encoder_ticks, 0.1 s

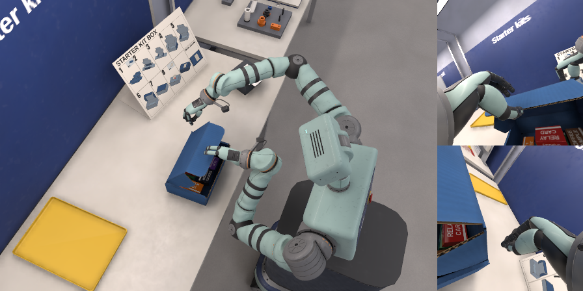R joints 104 63 -80 87 113 -45 17, 657 -112 960, 10 19 -98, 73 66 20, 0, tips 11 41 102, 18 38 104, 2 40 104. L joints 63 -1 -34 128 18 -146 113, 506 10 1030, 69 -15 -71, -69 -43 -58, 34, tips 12 -16 104, 18 -62 105, 3 -63 105. Torso joints 144. Base. Camera 234 584 2137, 21 -47 -86, -91 -41 0
3234,2770,1139,3043,3333,1532,2241,0,11,41,102,18,38,104,2,40,104,2765,2034,1661,3503,2258,386,3333,34,12,-16,104,18,-62,105,3,-63,105,144,0,0,2048

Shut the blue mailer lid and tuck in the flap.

3261,2700,1127,3000,3342,1469,2237,0,16,60,92,16,25,97,4,32,100,2771,2023,1646,3480,2272,389,3307,34,13,-16,104,18,-63,105,3,-63,105,144,0,0,2048
